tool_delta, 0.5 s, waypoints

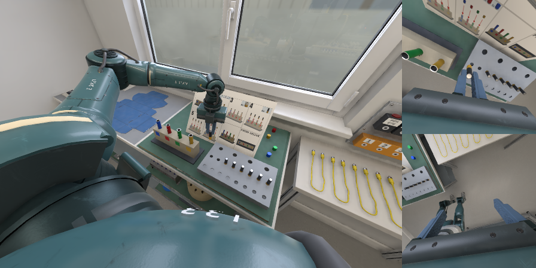R 481 92 -10, 0 100 0, 79 0 -61, 110. L 43 403 436, 0 100 -1, 96 0 -29, 13. Base. Head 38 44. Camera 591, 0 70 72, 100 0 0

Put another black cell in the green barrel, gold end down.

R500500500 L513390462500499500496 B499500500 E499500
